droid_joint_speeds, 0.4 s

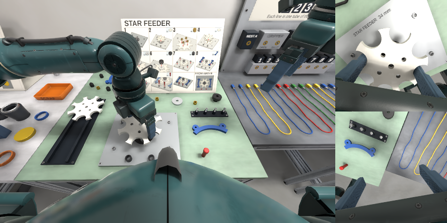R joints 107 63 -73 112 110 -115 20, 372 -284 207, 2 1 -100, 57 -82 0, 110. L joints 98 33 -86 126 101 -94 49, 321 84 76, 0 1 -100, -70 -72 -1, 95. Torso joints 251. Base. Head 0 49. Camera 108 0 377, 66 0 -75, 0 -100 0

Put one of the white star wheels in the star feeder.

[0.00, 0.00, 0.00, 0.00, 0.00, 0.00, 0.00, 0.00, 0.01, -0.06, -0.09, 0.05, -0.13, 0.01, 0.09, 0.22, 0.001, 0.000, 0.000, 0.000, 0.00, 0.00]
